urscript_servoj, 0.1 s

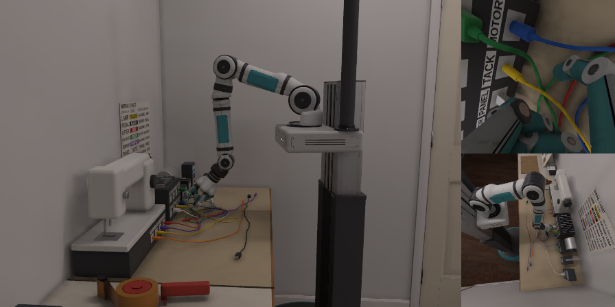R joints 18 61 123 -11 -43 -145, 535 -118 53, 62 -6 -78, -57 65 -50, 43, tips 0 25 113, 37 -12 147, -16 -19 80, -23 31 147, -27 -8 147. Torso joints 814. Base. Camera 384 1657 561, -1 -99 -15, -100 1 0
servoj([0.3107, 1.0684, 2.1521, -0.1903, -0.7483, -2.5332])
rq_move(186)
set_thumb([0.000, 0.025, 0.113])
set_index([0.037, -0.012, 0.147])
set_middle([-0.016, -0.019, 0.080])
set_ring([-0.023, 0.031, 0.147])
set_little([-0.027, -0.008, 0.147])
set_torso([0.814])
set_base([0.000, 0.000, 0.0000])

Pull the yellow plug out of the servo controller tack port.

rq_move(189)
set_thumb([0.000, 0.028, 0.107])
set_index([0.033, -0.010, 0.148])
set_middle([-0.013, -0.018, 0.089])
set_ring([-0.020, 0.027, 0.148])
